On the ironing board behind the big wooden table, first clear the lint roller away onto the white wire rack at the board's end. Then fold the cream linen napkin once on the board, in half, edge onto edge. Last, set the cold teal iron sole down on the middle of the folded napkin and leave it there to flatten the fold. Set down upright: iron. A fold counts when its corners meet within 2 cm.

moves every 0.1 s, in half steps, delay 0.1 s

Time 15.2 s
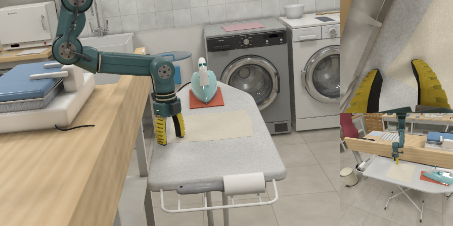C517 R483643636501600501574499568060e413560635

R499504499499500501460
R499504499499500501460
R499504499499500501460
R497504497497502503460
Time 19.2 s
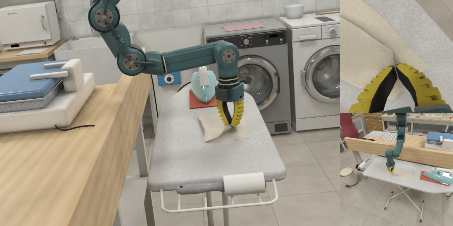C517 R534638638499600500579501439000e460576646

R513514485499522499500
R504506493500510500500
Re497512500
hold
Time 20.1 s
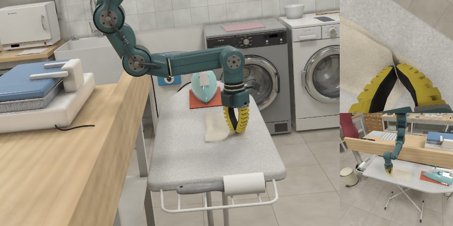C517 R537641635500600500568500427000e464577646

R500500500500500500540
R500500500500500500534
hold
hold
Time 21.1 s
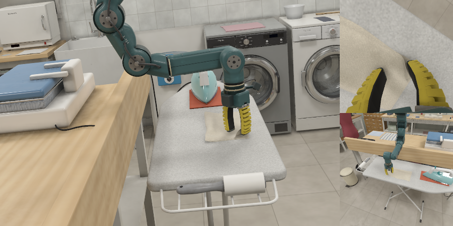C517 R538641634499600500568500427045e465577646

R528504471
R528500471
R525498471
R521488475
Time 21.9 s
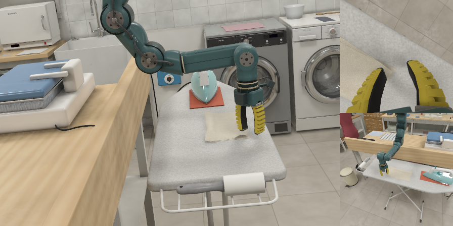C517 R547636625500600500568500427045e475576645

R484450580500486500500e476504512
R480462596501482501500e476502512
R479466601501482501500e480498511
R479468601501484501500e484498509
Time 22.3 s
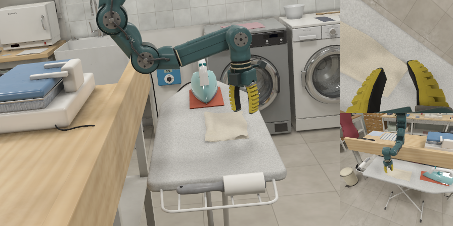C517 R544624640501600500574499433045e470576647

R478468603501484501500e490496510
R479468601501482501500e497496511
R479470601501482501500e502496511
R479470601501482501500e507496516
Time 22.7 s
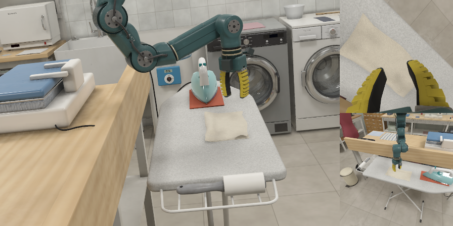C517 R540617661500600499582499443045e467575649

R479468604501482501500e512496522
R479466604501482501500
R479468601501484501500
R479468601503484500500
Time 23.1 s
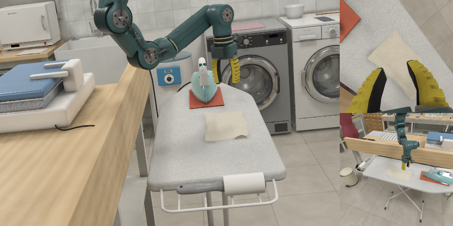C517 R535611682500600499589499454045e470574653

R481468603503482500500
R481470603501482501500
R478472603501484501500
R478476603501484501500
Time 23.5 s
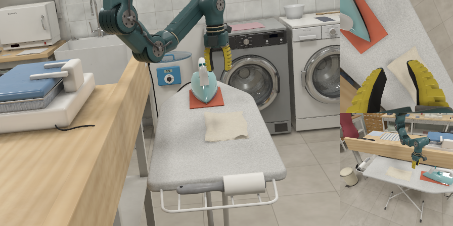C517 R531604704500600500594500466045e474570662

R478480603500482500500
R479484604501482499500
R479486604503482500500
R479490604501484501500e509462565
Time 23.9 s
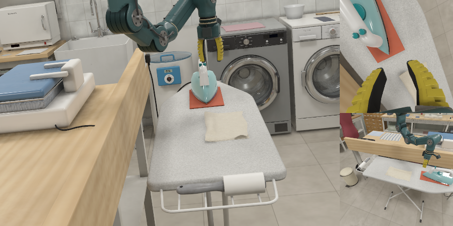C517 R526600726500600499598499478045e477565674

R479492604501484501500e508458567
R479496601503484500500e506460565
R481498594501484499500e505462564
R485496577501488499500e502466552
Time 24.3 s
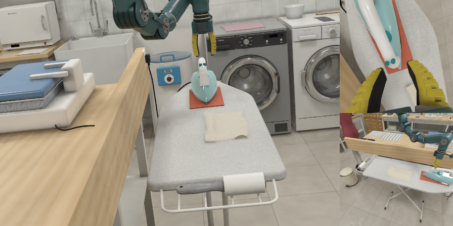C517 R521598748500600499599500490045e479556689

R490496556503490500500e502472537
R495500530
hold
hold
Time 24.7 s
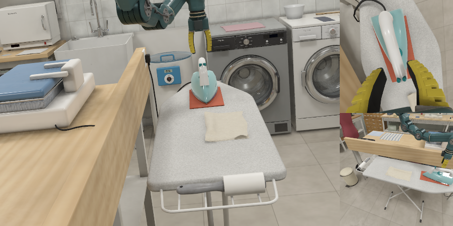C517 R519597760500600500600500497045e479550698

hold
R509502481
R518502458
R529504432
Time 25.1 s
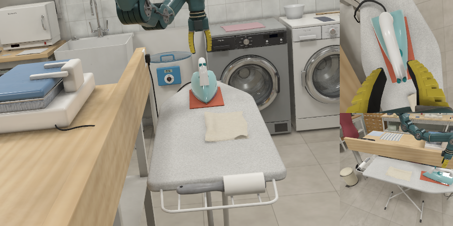C517 R519597759500600500600500497045e479551697

R535504418
R539506407
R539506404
R542504404
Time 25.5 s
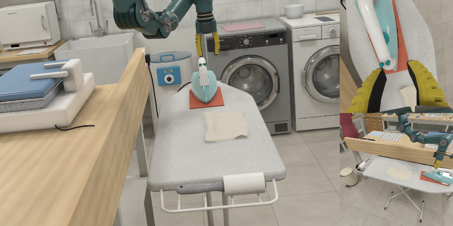C517 R526598742500600501600500497045e480558686

R542504404
R542504404
R540506402
R542506404
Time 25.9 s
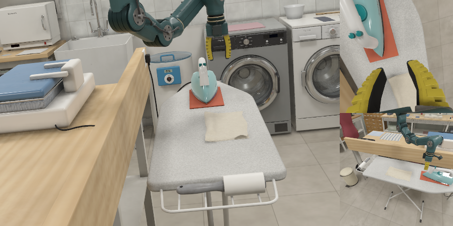C517 R535599722500600501600500497045e481562674

R542504404
R542504404
R540504402
R539506404
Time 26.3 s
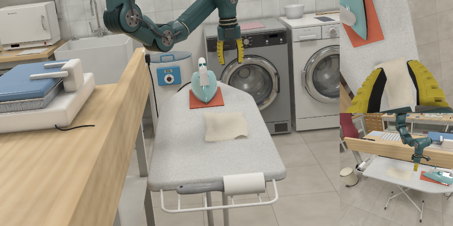C517 R544600701500600501600500497045e482565666

R540504405
R540504408
R538504415
R528504433
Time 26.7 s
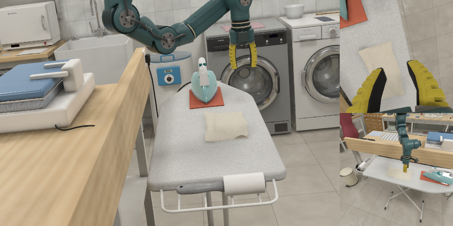C517 R553601681500600501600501497045e485565660

R519502455
R509502478
hold
R500500500499500499500
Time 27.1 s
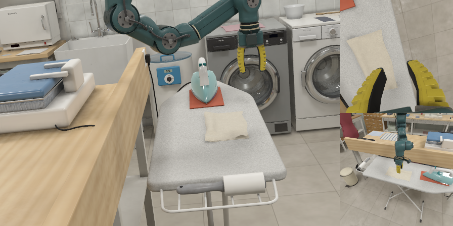C517 R557602670499600501600501497045e487565657

hold
R498498504500500500527
R492498521
R483498540
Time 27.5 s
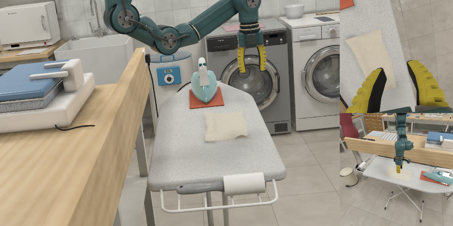C517 R557602670500600500600500497045e487565657

R472498564
R465496582
R460496595
R458496596
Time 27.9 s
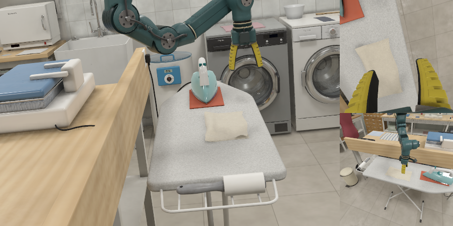C517 R552601683500600500600500497072e484565660

R458496596
R460496598
R460496598
R461494596
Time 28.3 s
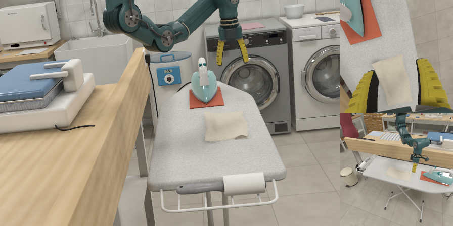C517 R543600704500600500600500497072e482564667

R460496595
R458496596
R458496596
R460494598
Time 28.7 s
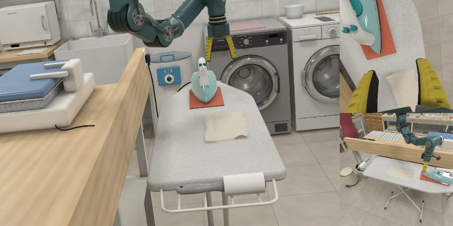C517 R534599724500600500600500497072e481562676

R460494598
R460494595
R461496591
R464496585
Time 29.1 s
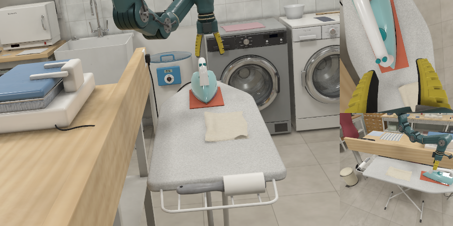C517 R525598745500600500600500497072e480556688

R472496567
R480496546
R491498522
hold
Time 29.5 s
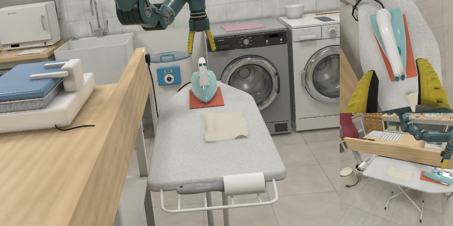C517 R519597759500600500600500497072e479550697

hold
hold
hold
R500518500
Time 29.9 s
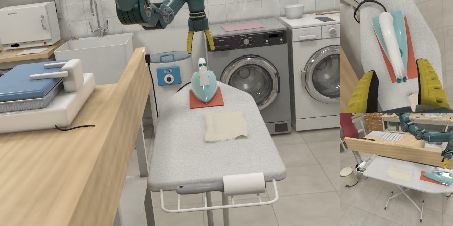C517 R519597760500600500600500497072e479550698

R500536500
R500554500
R501562501
R500558500
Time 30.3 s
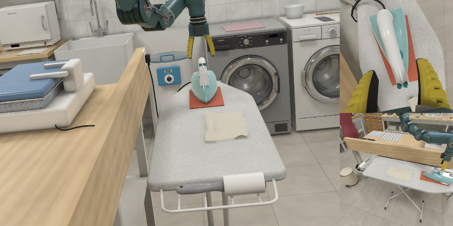C517 R519604760500600500600500497072e479552697

R500548500
R500538500
R500532500
R500518500
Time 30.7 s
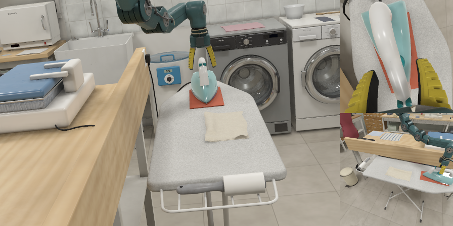C517 R519615760500600500600500497072e479553697

hold
hold
R500498500500500500460
R500498500500500500460
